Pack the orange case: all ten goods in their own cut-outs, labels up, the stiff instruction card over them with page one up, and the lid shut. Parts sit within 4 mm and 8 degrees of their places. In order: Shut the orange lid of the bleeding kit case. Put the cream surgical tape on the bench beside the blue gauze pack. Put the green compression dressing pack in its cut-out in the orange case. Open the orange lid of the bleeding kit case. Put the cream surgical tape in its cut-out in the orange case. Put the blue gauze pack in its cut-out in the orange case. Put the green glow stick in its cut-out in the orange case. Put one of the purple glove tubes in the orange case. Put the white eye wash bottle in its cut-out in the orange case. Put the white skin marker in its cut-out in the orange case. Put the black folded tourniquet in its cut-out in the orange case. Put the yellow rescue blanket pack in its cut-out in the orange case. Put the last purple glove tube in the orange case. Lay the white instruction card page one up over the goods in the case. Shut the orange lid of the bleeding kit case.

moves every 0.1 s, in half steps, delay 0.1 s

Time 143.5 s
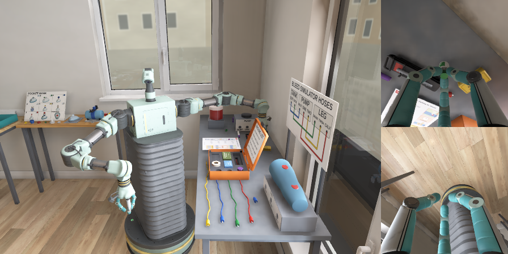C521 R413710519500600500454500589021t500482647i516509647m484510647e345641539 L624685695501600500590499456011t500513647i512493647m488492647e558620720

L403436429500498500500i493504496m508506495
L396446426500496502500t500493497i492504496m509506495
L392454426500496502500i491505495m510507494e479494526
L387460427500496502500m510506495e481500522
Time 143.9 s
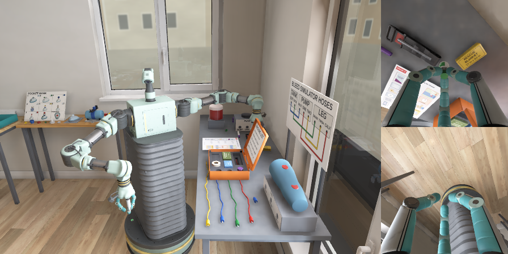C521 R412710519500600500454500589021t500482647i516509647m484510647e346641539 L610677684501600500590499457011t500513647i512493646m488493647e552618727

L385464427e491504511
L384468425500496502500t500492496e498506504
L384472423
L387478417500496502500
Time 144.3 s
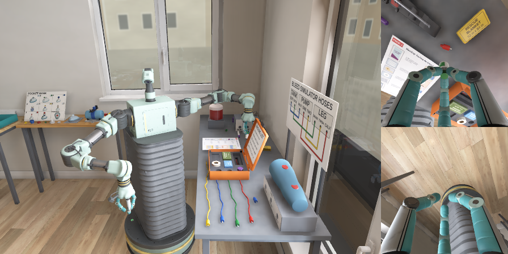C521 R412710519500600500454500589021t500482647i516509647m484510647e346641539 L589671670501600500591499459011t500513647i512493646m488493647e551619729

L391486413
L402490403
L411490392498498502500
L425494379
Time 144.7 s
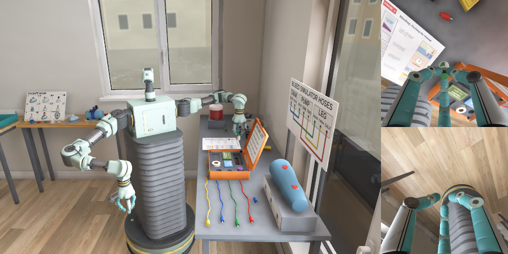C521 R412710519500600500454500589021t500482647i516509647m484510647e346641539 L574669656501600500592499460011t500512647i512493646m488493647e556619722

L436496370500498502500
L446502367500498502500
L455506366
L460508369
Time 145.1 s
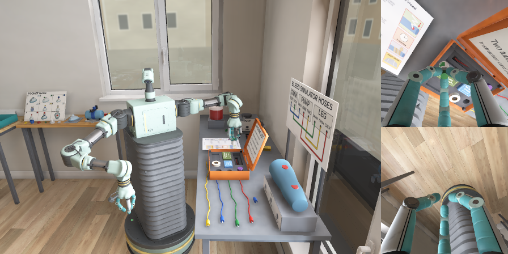C521 R413710519500600500454500589021t500482647i516509647m484510647e346641539 L564669635500600500592500461011t500512647i512493646m488492647e568621701

L464508369
L466508369e530508354
L464510369e520506353
L464512369e510504356
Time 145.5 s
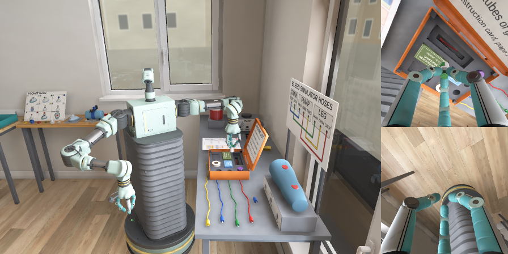C521 R412710519500600500454500589021t500482647i516509647m484510647e345641539 L558671610500600501592501461011t500512647i512493646m488492647e574622678

L462516369i491504496m510507495
L464518373
L465522383
L472530412
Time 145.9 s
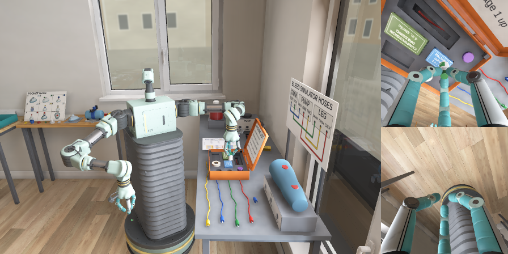C521 R412710519500600500454500589021t500482647i516509647m484510647e345641539 L552675588500600501592500461011t500512647i511493646m488493647e573624655

L482534444
L491526473
L497514492498498500500
hold
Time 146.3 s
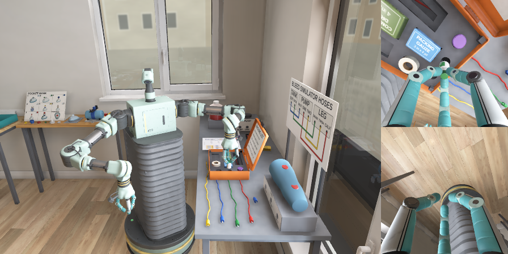C521 R412710519500600500454500589021t500482647i516509647m484510647e345641539 L550679580500600500592500461011t500512647i511493646m487493647e572626647

hold
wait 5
L500498504
hold
hold
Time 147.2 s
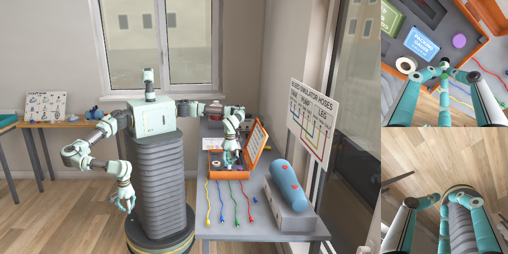C521 R412710519500600500454500589021t500482647i516509647m484510647e345641539 L550680581500600500592500462011t500512647i511493646m487493647e572627648

L500496502i492505496m510508494
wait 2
L502502502
L504506502
L508512503
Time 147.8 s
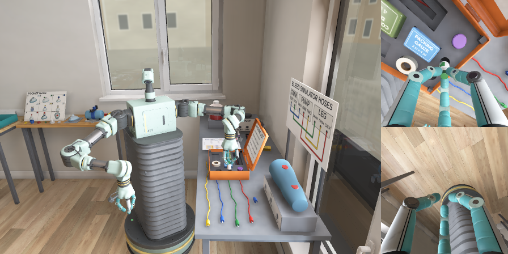C521 R412710519500600500454500589021t500482647i516509647m484510647e345641539 L551680581500600500592500462011t500512647i511493646m487493647e572627648

L506512503
L504512502
L500512502
L500512502
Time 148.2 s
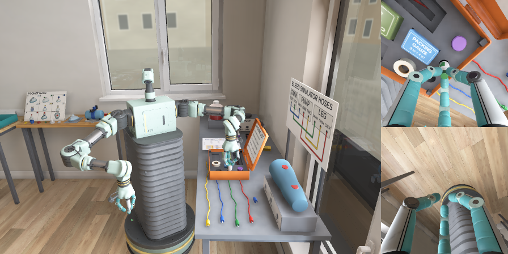C521 R412710519500600500454500589021t500482647i516509647m484510647e345641539 L552682581500600500592500462011t500512647i511493646m487493647e572628649

L500512502
L500512502
L500512502
L500512502
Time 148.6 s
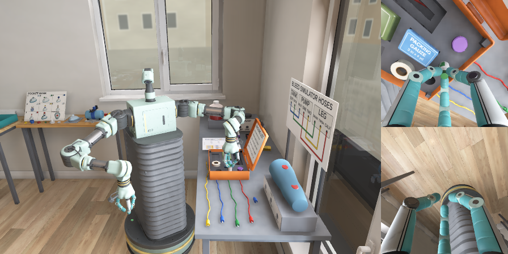C521 R412710519500600500454500589021t500482647i516509647m484510647e345641539 L552685581500600500592500462011t500512647i511493646m487493647e572629649

L500512502
L500512502
L498512502
L498510502
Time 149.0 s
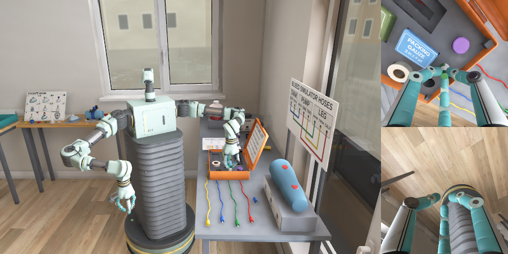C521 R412710519500600500454500589021t500482647i516509647m484510647e345641539 L552687581500600500592500462011t500512647i511493646m487493647e572631649

L498510502
L500512502
L500512502
L500508502
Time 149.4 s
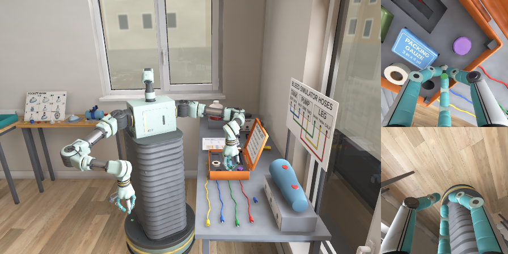C521 R412710519500600500454500589021t500482647i516509647m484510647e345641539 L552690581500600500592500462011t500512647i511493646m487493647e571632649

hold
hold
Lt499493497i493506496m511507494
hold
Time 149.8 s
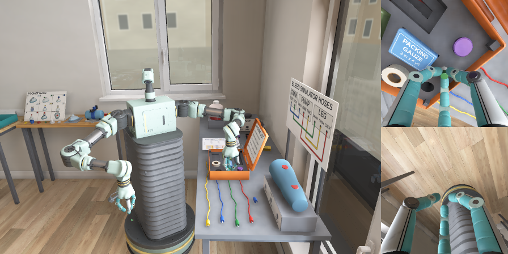C521 R412710519500600500454500589021t500482647i516509647m484510647e345641539 L552691581500600500592500462011t500512647i511493646m487493647e571632649

hold
Lt500496498i496503498m506504497
Lt500499500i499500500m500501500
Lt500501500i501499500m498499500
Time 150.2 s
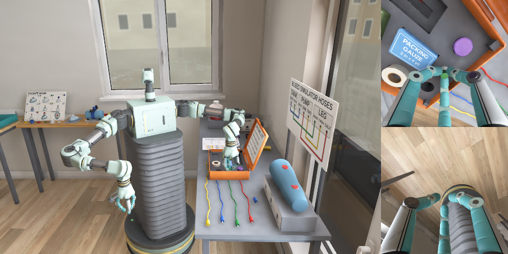C521 R412710519500600500454500589021t500482647i516509647m484510647e345641539 L552691581500600500592500462011t500513647i512494647m488493647e571632649

Lt500502500i502498500m497499500
Lt500503499i503498499m497499499
Lm498499500
Li501499500m499499500
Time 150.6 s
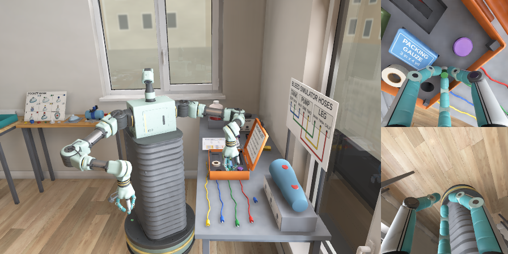C521 R412710519500600500454500589021t500482647i516509647m484510647e345641539 L552691581500600500592500462017t500516647i514492646m485492647e571632649

Lt500501500
hold
L500496500m501500499
L500490502m501500500
L500482502
L500466504
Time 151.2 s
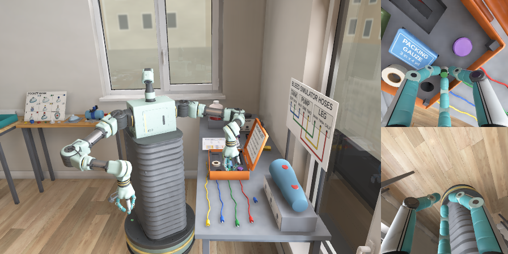C521 R412710519500600500454500589021t500482647i516509647m484510647e345641539 L552690581500600500592500462019t500517647i515491647m485491647e572632649

L498446502
L502438518
L512448552500498500500
L522468589500496500500
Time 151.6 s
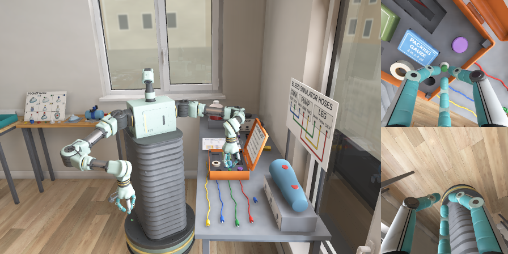C521 R412710519500600500454500589021t500482647i516509647m484510647e345641539 L552681583500600500593500462019t500517647i515491647m485491647e572627651

L527486618500494500500
L528498632500494500500
L527502638502492500500
L527504638502492500500
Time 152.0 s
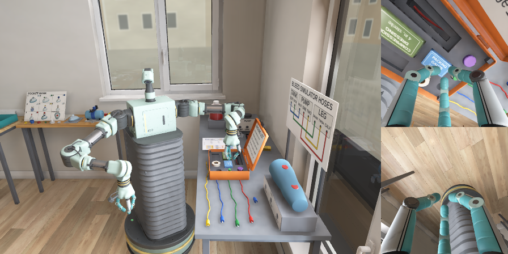C521 R412710519500600500454500589021t500482647i516509647m484510647e345641539 L556680601500600499594500465019t500517647i515491647m485491647e574626672

L527502638502492500500
L527502638500492500500
L525500638500492500500
L523498637500492500500
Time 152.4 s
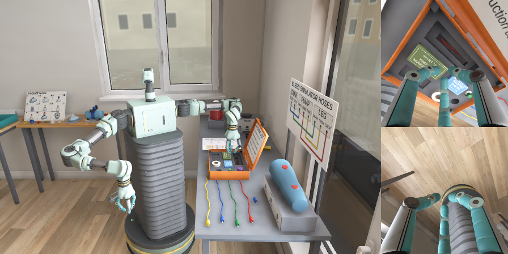C521 R412710519500600500454500589021t500482647i516509647m484510647e345641539 L561681624500600500595500469019t500517647i515491647m485491647e569623697

L523496637500492500500
L525496638500492500500
L529496638502492500500e424472622
L531496636502492500500e419478614
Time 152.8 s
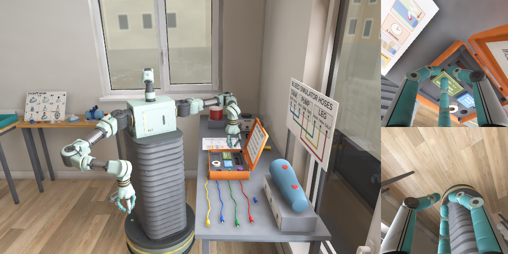C521 R412710519500600500454500589021t500482647i516509647m484510647e345641539 L565681646500600499596500474019t500517647i515491647m485491647e558618720

L529496636500492500500
L529496636500492500500
L531500634500492500500
L536502633502492500500
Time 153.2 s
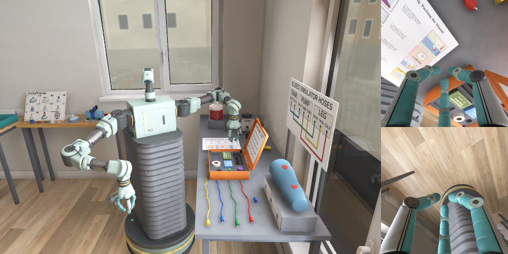C521 R412710519500600500454500589021t500482647i516509647m484510647e346641539 L570681669500600499598500478019t500517647i515491647m485491647e543614736

L538504631502492500500e427488556
L542506631502494498500e432492549
L542508631500494498500
L541508633500494498500
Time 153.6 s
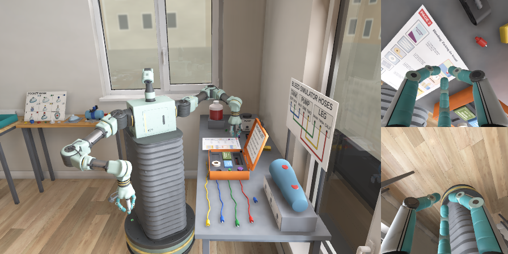C521 R412710519500600500454500589021t500482647i516509647m484510647e346641539 L577682691500600500598500482019t500517647i515491647m485491647e531612745

L537506635500492500500
L537502637
L537498637500494498500e470492515
L537494635502494498500e479494510
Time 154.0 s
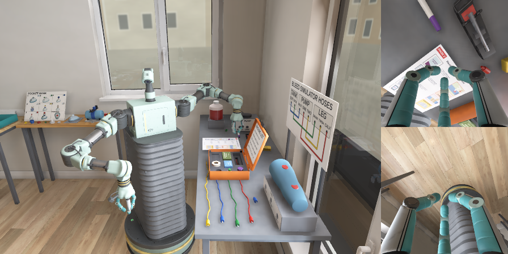C521 R412710519500600500454500589021t500482647i516509647m484510647e346641539 L584683713499600499599500486019t500517647i515491647m485491647e524610749

L538492629500494498500e491502505
L533494618502494500500
L527500598
L518504570
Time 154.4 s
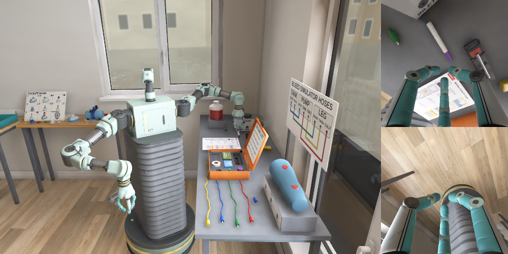C521 R412710519500600500454500589021t500482647i516509647m484510647e346641539 L590683734500600499599500489019t500517647i515491647m485491647e523610749

L510504539500498498500
hold
hold
hold
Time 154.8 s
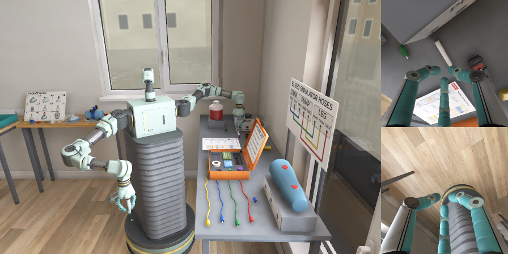C521 R413710519500600500454500589021t500482647i516509647m484510647e346641539 L592684741500600500600500490019t500517647i515491647m485491647e523611749

hold
hold
L498496500
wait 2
L498520498t500508500i507497500m494497500
L498544496t500509500i508496500m493496500
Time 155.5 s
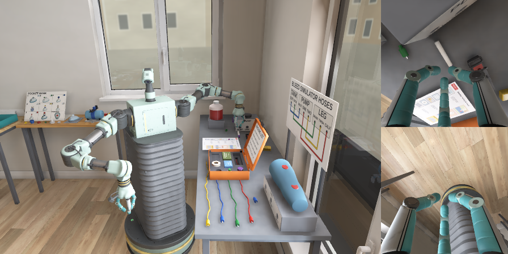C521 R412710519500600500454500589021t500482647i516509647m484510647e346641539 L592683741500600500600500490019t500517647i515491647m485491647e523611749

L499570494
L498578496e510548499
L498572498e508546499
L496556500e508540499
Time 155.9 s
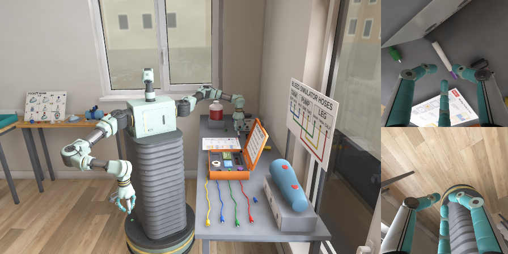C521 R413710519500600500454500589021t500482647i516509647m484510647e346641539 L592696740500600500600500490036t500526647i523487647m478487647e525618749

L496534502
hold
hold
hold
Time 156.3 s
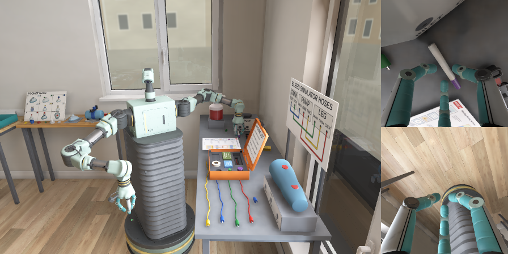C521 R412710519500600500454500589021t500482647i516509647m484510647e346641539 L592701740500600500600500490036t500526647i523487647m478487647e525621749

hold
L498500502
L500502502
L500504502
L500504500
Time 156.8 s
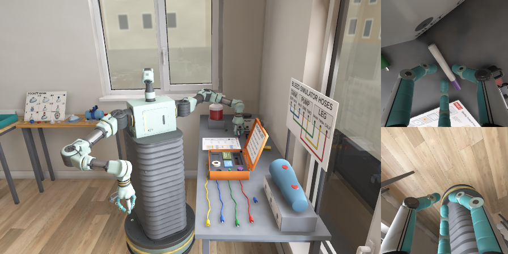C521 R412710519500600500454500589021t500482647i516509647m484510647e346641539 L592702740500600500600500490036t500526647i523487647m478487647e525621749

L498504500
L498504500
L498496502m499500500
L498496502
hold
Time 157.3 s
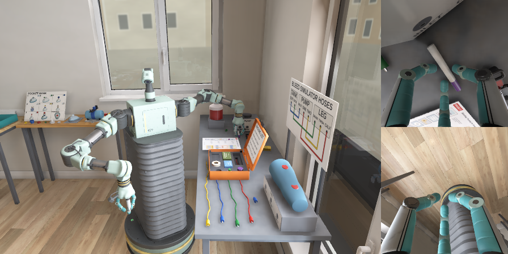C521 R412710519500600500454500589021t500482647i516509647m484510647e346641539 L592702740500600500600500490036t500526647i523487646m478487647e525621749

L498498500
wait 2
Lt500496500i496502500m504502500
Lt500495500m505503500
Lt500495500i496502500
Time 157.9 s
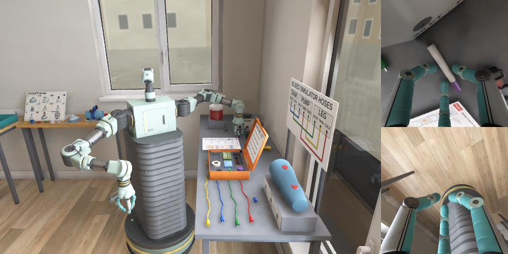C521 R412710519500600500454500589021t500482647i516509647m484510647e346641539 L592702740500600500600500490031t500523647i520488647m480488647e525621749

Lt500495500i496502500m505503500
Lt500495500i496502500m505503500
Lt500495500i496502500m505503500
Lt500495500i496503500m505503500
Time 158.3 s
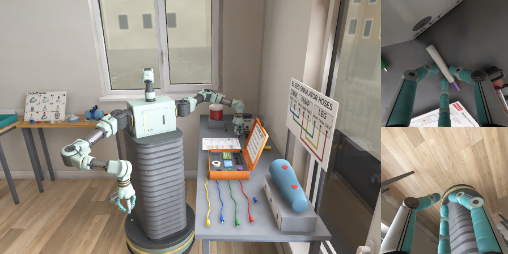C521 R412710519500600500454500589021t500482647i516509647m484510647e346641539 L592702740500600500600500490022t500518647i517490647m484491647e525621749

Lt500500499i496503500m500500499
Lt500501499i495503499
Li494504499
Li497502500
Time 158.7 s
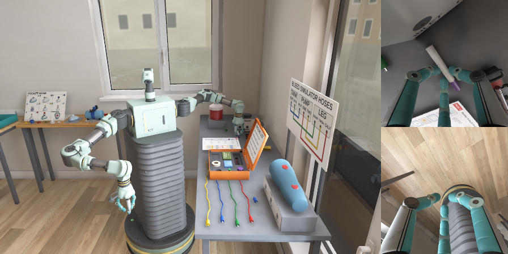C521 R412710519500600500454500589021t500482647i516509647m484510647e346641539 L592702740500600500600500490019t500519647i513492647m485491646e525621749

Lt500495498i497502498m504503498
Lt500491497i494504496m509505496
Li493505495m509506496
Lm506505497
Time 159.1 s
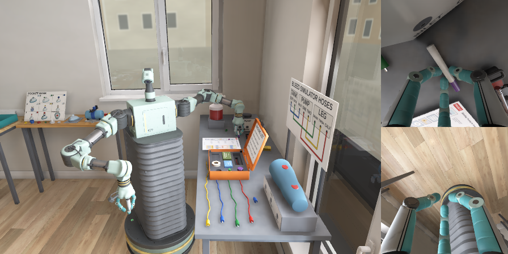C521 R412710519500600500454500589021t500482647i516509647m484510647e346641539 L592702740500600500600500490013t500518646i510492646m489492645e525621749

Li494506496m505505497
Li495505497m504504498
hold
hold
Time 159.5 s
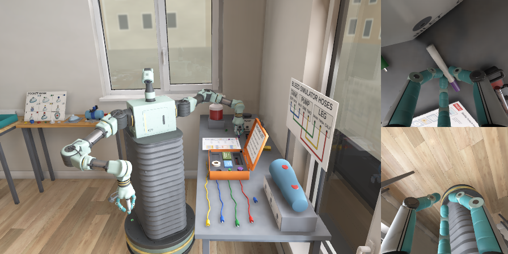C521 R412710519500600500454500589021t500482647i516509647m484510647e346641539 L592702740500600500600500490010t500518647i508493644m492493644e525621749

hold
hold
L498498502
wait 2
L497476494
L496454481
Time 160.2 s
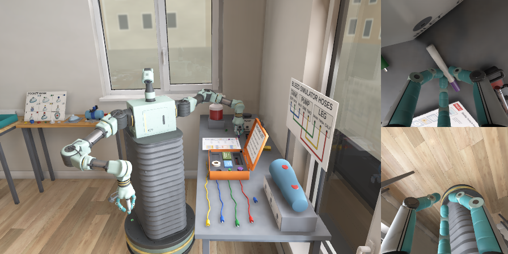C521 R412710519500600500454500589021t500482647i516509647m484510647e346641539 L592702740500600500600500490010t500518647i507493644m492493644e525621749

L491442451
L485442418
L476452391e507474495
L469458378500498500500e511486493
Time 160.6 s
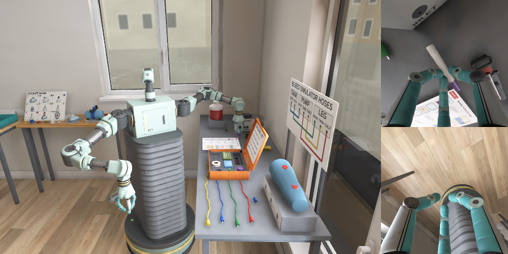C521 R412710519500600500454500589021t500482647i516509647m484510647e346641539 L591694731500600500600500490009t500518647i507493644m492493644e525615749

L466464373e517492490
L464468371e526496485
L462472371e534500480
L458476373
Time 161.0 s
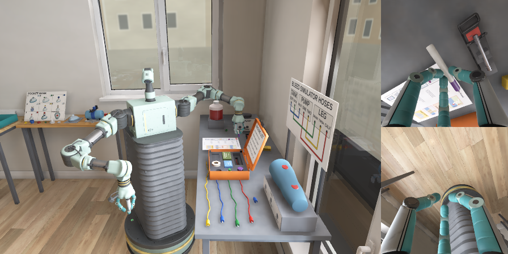C521 R412710519500600500454500589021t500482647i516509647m484510647e346641539 L585688707500600500600500491009t500518647i507493644m492493644e528614747

L454474372500498500500
L450474370
L448474367
L448476367498498502500e568516449
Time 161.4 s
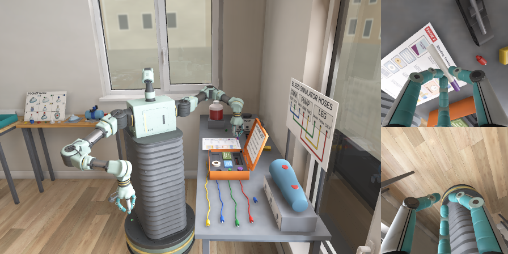C521 R412710519500600500454500589021t500482647i516509647m484510647e346641539 L578684688501600501600499492009t500518647i507493644m492493644e536614741

L450478370e576520436
L452480370e581520424
L456484370e587522409
L460486371500498500500
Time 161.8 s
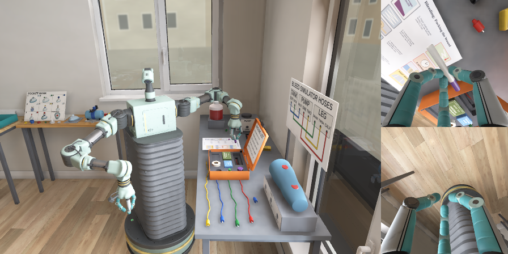C521 R412710519500600500454500589021t500482647i516509647m484510647e346641539 L571681666500600500600500493009t500518647i507493644m492493644e549617730

L466488369
L470492372
L480500369
L488506370498498500500
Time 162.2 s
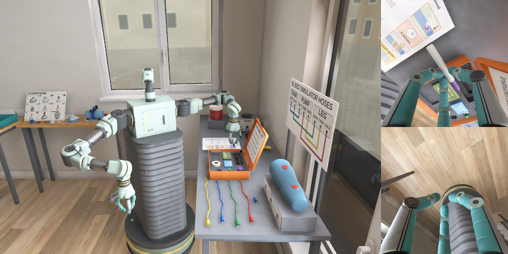C521 R412710519500600500454500589021t500482647i516509647m484510647e346641539 L566680644500600501600500494009t500517647i507493644m492493644e563620711

L498514373
L507518382498498500500
L510524411
L508526443
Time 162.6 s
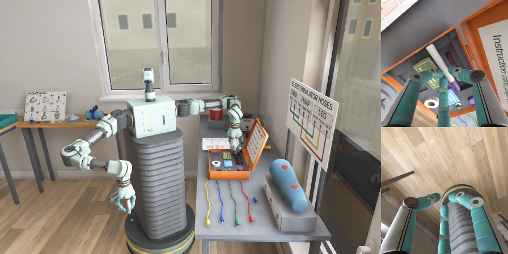C521 R412710519500600500454500589021t500482647i516509647m484510647e345641539 L566683621500600500600500495009t500517647i507493644m492493644e571624691

L505520472
hold
hold
hold
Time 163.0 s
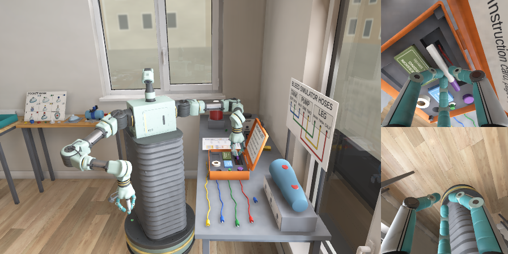C521 R412710519500600500454500589021t500482647i516509647m484510647e345641539 L567686617500600500600500495009t500517647i507493644m492493644e572625688

hold
L502498498500498500500
L506498497
L509500495
L506506497500498500500
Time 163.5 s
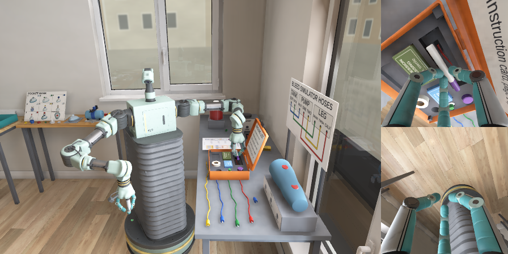C521 R412710519500600500454500589021t500482647i516509647m484510647e345641539 L568686617500600500600500496009t500517647i507493644m492493644e572626687

L502510498
L500512500
L500512502
L500512502
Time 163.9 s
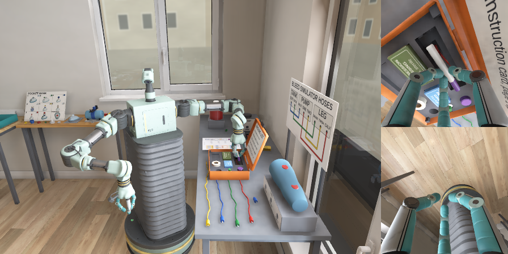C521 R412710519500600500454500589021t500482647i516509647m484510647e345641539 L568688616500600500600500497009t500517647i507493644m492493644e572626687

L500512502
L498512502
L498512502
L498512502
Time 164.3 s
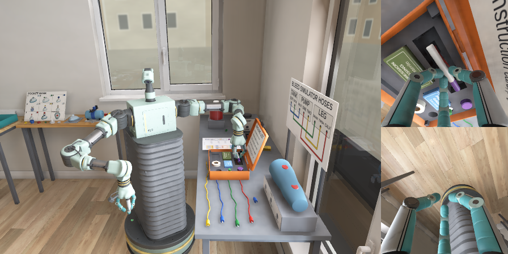C521 R412710519500600500454500589021t500482647i516509647m484510647e345641539 L569691617500600500600500497009t500517647i507493644m492493644e572627687

L500512500
L500510502
L500512502
L498508502
